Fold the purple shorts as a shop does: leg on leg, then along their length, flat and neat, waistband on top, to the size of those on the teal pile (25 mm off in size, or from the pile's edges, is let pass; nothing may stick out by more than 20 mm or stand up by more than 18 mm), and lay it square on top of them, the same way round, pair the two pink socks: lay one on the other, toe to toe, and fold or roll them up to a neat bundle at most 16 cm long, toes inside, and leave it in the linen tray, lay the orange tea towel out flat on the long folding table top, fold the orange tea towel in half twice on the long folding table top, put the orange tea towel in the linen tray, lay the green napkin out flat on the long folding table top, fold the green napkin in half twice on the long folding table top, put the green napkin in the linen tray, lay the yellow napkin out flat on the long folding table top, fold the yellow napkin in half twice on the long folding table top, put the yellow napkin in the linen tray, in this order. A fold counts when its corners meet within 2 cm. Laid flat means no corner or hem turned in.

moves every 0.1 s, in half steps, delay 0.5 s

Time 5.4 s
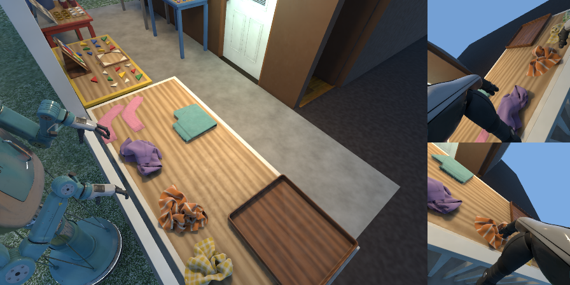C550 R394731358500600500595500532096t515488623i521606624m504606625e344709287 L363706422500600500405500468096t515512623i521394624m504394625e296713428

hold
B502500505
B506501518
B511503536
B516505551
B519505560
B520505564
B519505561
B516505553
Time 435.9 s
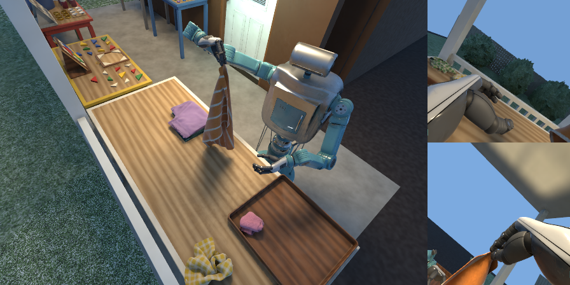C550 R513628469546566440540425448000t512538625i521547624m502548625e521660542 L560723406412519544545500590049t515485625i521421625m504421625e669755432

R522502511 L485492526504536505500t500498500i500501500m500501500
R523500510500496500500 L484490528505536504500t500493498i500505499m500503499
R523500510500496500500 L483490532505536504500t500503501i500499501m500500501
R523500510500494500500 L483490535505536504500
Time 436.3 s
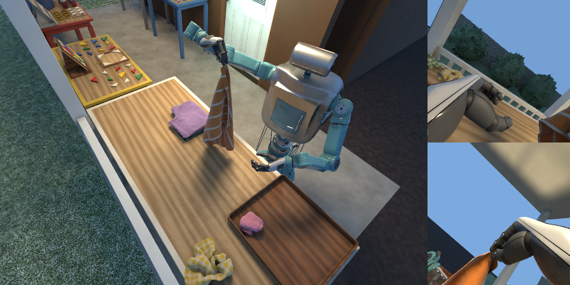C550 R516629471547566441541425448000t512538625i521547624m502548625e520662546 L559722411422516561562499579037t515479625i521428625m504427625e669750424

R523502510500492500500 L483490535505536504500
R522502511500492500500 L483490535506536502500i500499500
R523502512500492500500 L483490540506536502500
R526500512500492500500 L480490543508536503500
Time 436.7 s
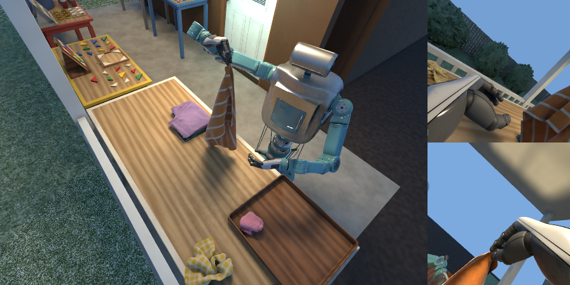C550 R521629473549566443543425450000t512538625i521547624m502548625e519664549 L556720417440512579580499560028t515473623i521431625m504429625e662746422

R527500510500492500500 L481492546509536502500
R526500509500492500500 L482494547507534500500
R520500507500494500500 L485494539504528501500
R514500505500496500500 L490494527504518501500
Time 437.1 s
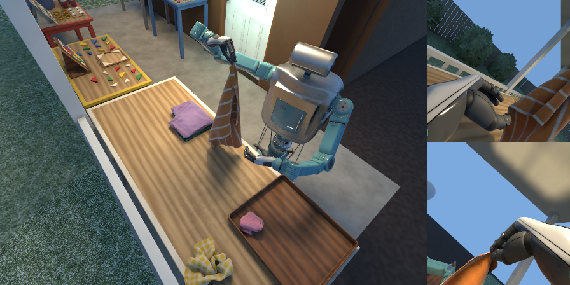C550 R525629475551566445545425452000t512538625i521547624m502548625e518665551 L553718425463507593593499537033t515477625i521429626m504429626e652741421

R508500503 L495498514502510501500
hold
L499500502500500500500
hold
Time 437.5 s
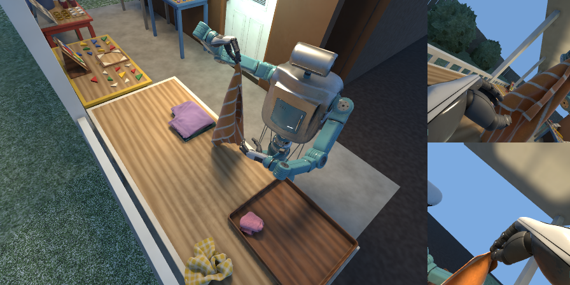C550 R531629477554566448548425454000t512538625i521547624m502548625e518666553 L551716435487502599599499513034t515477625i521429626m504429626e641736423

hold
hold
hold
hold
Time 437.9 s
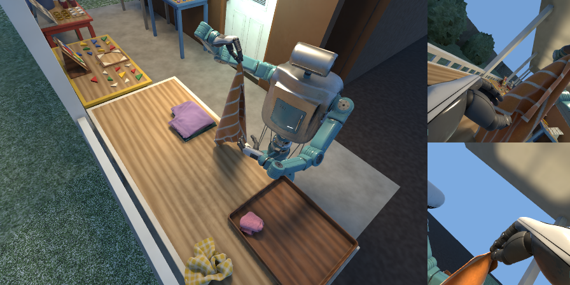C550 R532629478555566449549425455000t512538625i521547624m502548625e518666553 L550715437494500600600500506034t515477625i521429626m504429626e638735424

hold
hold
hold
hold
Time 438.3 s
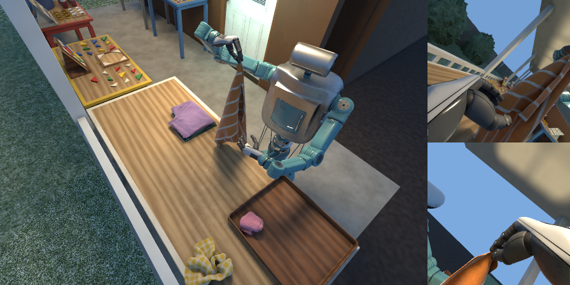C550 R532629478555566449549425455000t512538625i521547624m502548625e518666553 L550715438493500600600500507034t515477625i521429626m504429626e638735424

hold
hold
hold
hold
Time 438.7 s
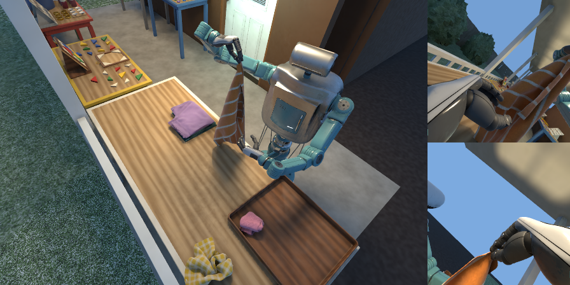C550 R532629478555566449549425455000t512538625i521547624m502548625e518666553 L550715438493500600600500507034t515477625i521429626m504429626e638735424

hold
hold
hold
hold
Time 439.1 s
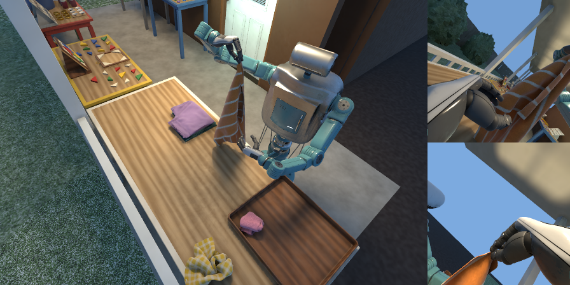C550 R532629478555566449549425455000t512538625i521547624m502548625e518666553 L550715438493500600600500507034t515477625i521429626m504429626e638735424

hold
hold
hold
hold
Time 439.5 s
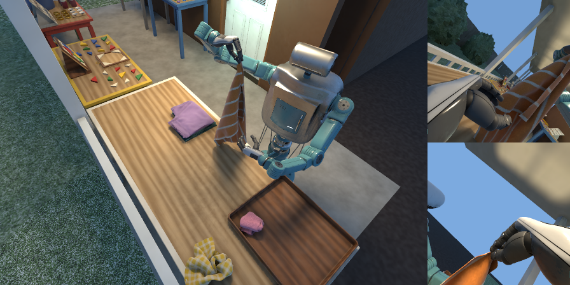C550 R532629478555566449549425455000t512538625i521547624m502548625e518666553 L550715438493500600600500507034t515477625i521429626m504429626e638735424

hold
hold
hold
hold
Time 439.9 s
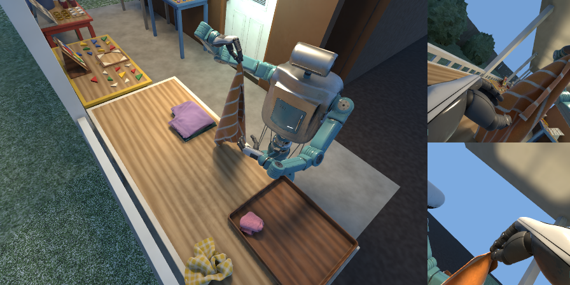C550 R532629478555566449549425455000t512538625i521547624m502548625e518666553 L550715438493500600600500507034t515477625i521429626m504429626e638735424

hold
hold
hold
hold
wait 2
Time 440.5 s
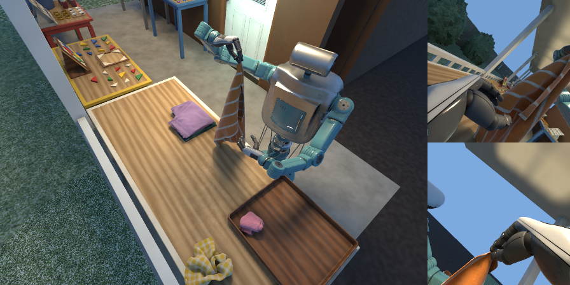C550 R532629478555566449549425455000t512538625i521547624m502548625e518666553 L550715438493500600600500507034t515477625i521429626m504429626e638735424

hold
L498498509500502500500
L497494518500504500500
L493492530500508500500
L491490536500510500500
L490490540500510500500
L490490540500508500500
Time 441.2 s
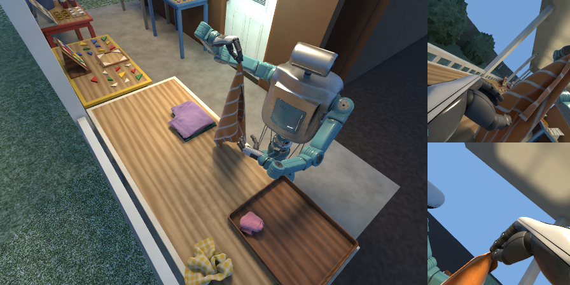C550 R532629478555566449549425455000t512538625i521547624m502548625e518666553 L550715438493500600600500507034t515477625i521429626m504429626e638735424

L492492531500506500500
L494494521502504501500
L497496510
L500500503500502500500
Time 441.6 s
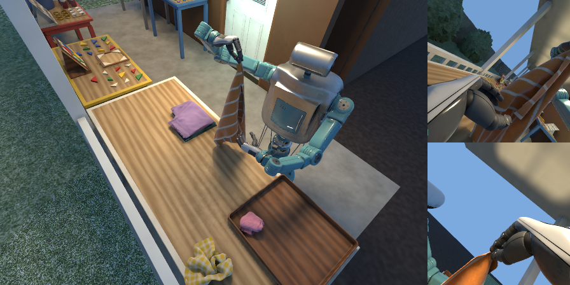C550 R532629478555566449549425455000t512538625i521547624m502548625e518666553 L548713444499500600600500501034t515477625i521429626m504429626e635734426

hold
L500500500
hold
L498500506
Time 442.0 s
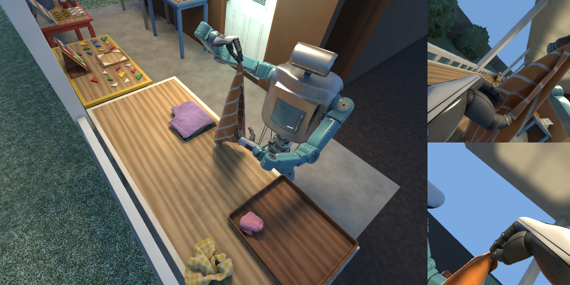C550 R532629478555566449549425455000t512538625i521547624m502548625e518666553 L547712450503500600600500497034t515477625i521429626m504429626e633734428

L495502516
L494506525
L493506530
L493506530
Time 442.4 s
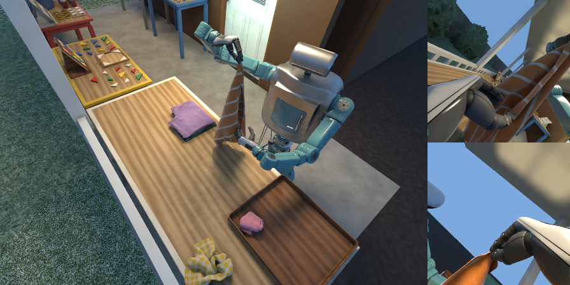C550 R532629478555566449549425455000t512538625i521547624m502548625e518666553 L547712450504500600600500496034t515477625i521429626m504429626e633734428

L493506530500498500500
L495506524
hold
hold
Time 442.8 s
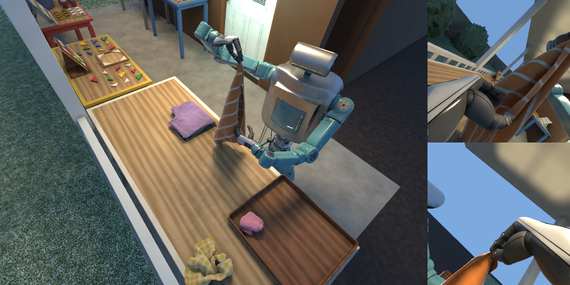C550 R532629478555566449549425455000t512538625i521547624m502548625e518666553 L546713455504500600600500496034t515477625i521429626m504429626e633735430

hold
hold
hold
hold
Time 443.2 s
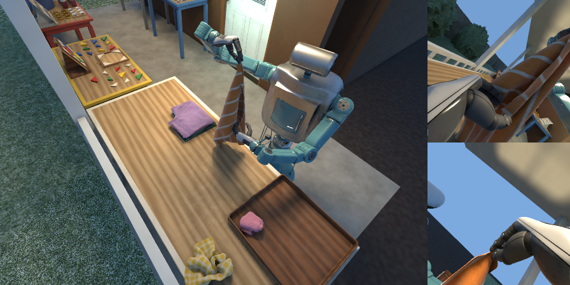C550 R532629478555566449549425455000t512538625i521547624m502548625e518666553 L545714459503500600600500497034t515477625i521429626m504429626e633737432

hold
hold
hold
hold
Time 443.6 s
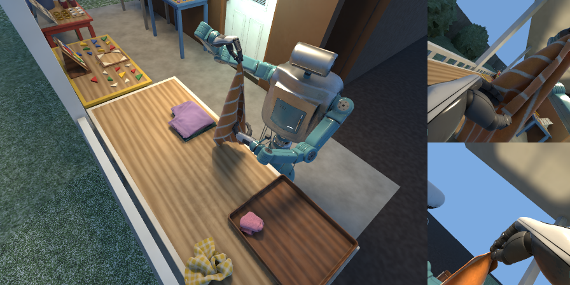C550 R532629478555566449549425455000t512538625i521547624m502548625e518666553 L545714459503500600600500497034t515477625i521429626m504429626e633737432

hold
hold
hold
hold
hold
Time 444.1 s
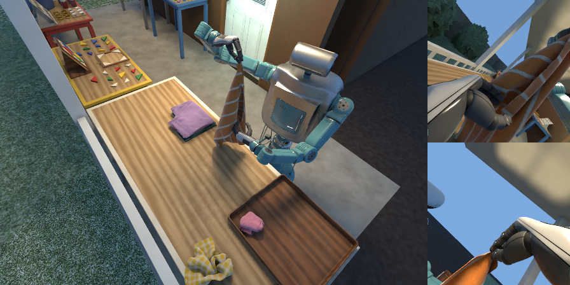C550 R532629478555566449549425455000t512538625i521547624m502548625e518666553 L545714459503500600600500497034t515477625i521429626m504429626e633737432

hold
L499500502
L498500509
L496500515
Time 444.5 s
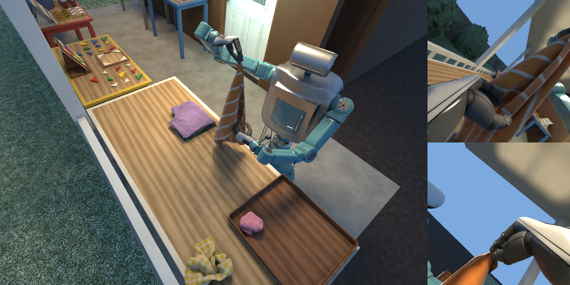C550 R532629478555566449549425455000t512538625i521547624m502548625e518666553 L545714459503500600600500497034t515477625i521429626m504429626e633737432

L495502524e501500498
L491504528e502498494
L492504531
L491504528
R500500500 L492502524e496500505
L495502516500502500500
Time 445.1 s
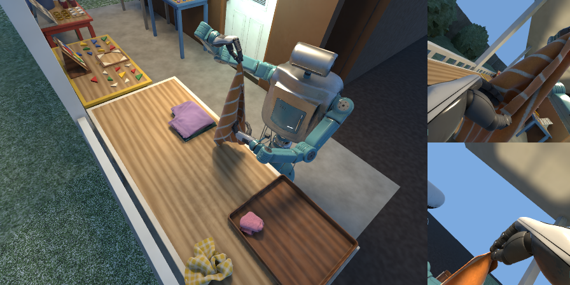C550 R532629478555566449549425455000t512538625i521547624m502548625e518666553 L544714462503500600600500497034t515477625i521429626m504429626e633738432

L498500509
hold
hold
hold
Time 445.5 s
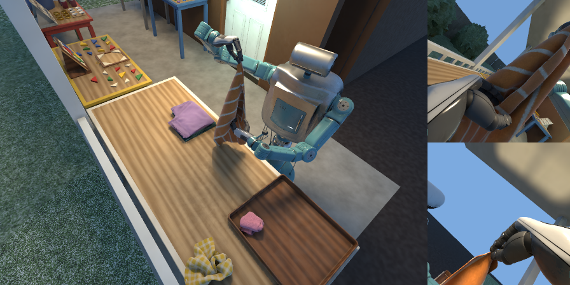C550 R532629478555566449549425455000t512538625i521547624m502548625e518666553 L542715468503500600600500497034t515477625i521429626m504429626e632738433

hold
hold
hold
hold
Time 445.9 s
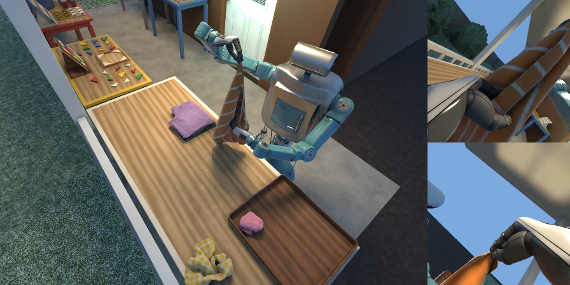C550 R532630478555566449549425455000t512538625i521547624m502548625e518666553 L542715469504500600600500496034t515477625i521429626m504429626e632738433

hold
hold
hold
hold
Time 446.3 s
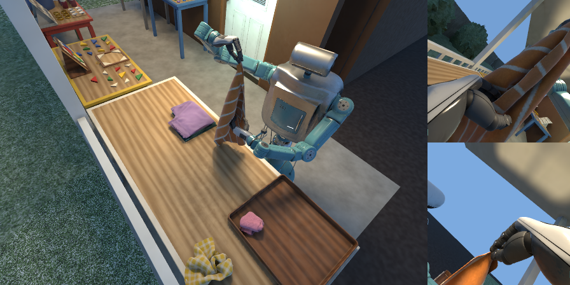C550 R532630478555566449549425455000t512538625i521547624m502548625e518666553 L542715469504500600600500496034t515477625i521429626m504429626e632738433

hold
hold
hold
hold
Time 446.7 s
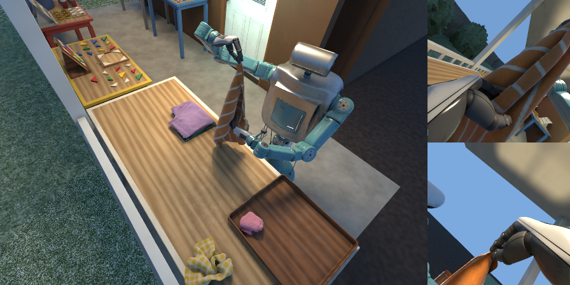C550 R532630478555566449549425455000t512538625i521547624m502548625e518666553 L542715469504500600600500496034t515477625i521429626m504429626e632738433

hold
hold
hold
hold
